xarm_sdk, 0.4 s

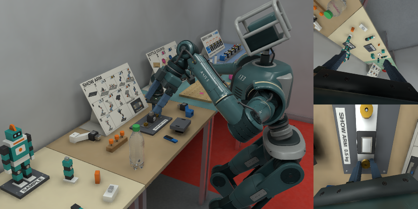R 544 -198 35, 2 2 -100, 99 -11 1, 25. L 441 443 405, 52 24 -82, -42 91 0, 110. Base. Camera 246 1434 861, 16 -89 -42, -98 -18 0
right.set_servo_cartesian([543.7, -198.3, 35.5, 179.2, -1.3, 84.0])
right.set_gripper_position(190)
left.set_servo_cartesian([441.5, 442.7, 404.6, 179.9, 34.8, -155.5])
left.set_gripper_position(850)
base.move(0.0, 0.0, 0.0)

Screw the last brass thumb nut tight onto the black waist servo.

right.set_servo_cartesian([543.4, -199.7, 35.3, 180.7, -1.2, 32.6])
right.set_gripper_position(2)
left.set_servo_cartesian([441.0, 442.5, 405.0, 179.9, 34.8, -155.5])
base.move(-0.2, -0.1, 0.0)
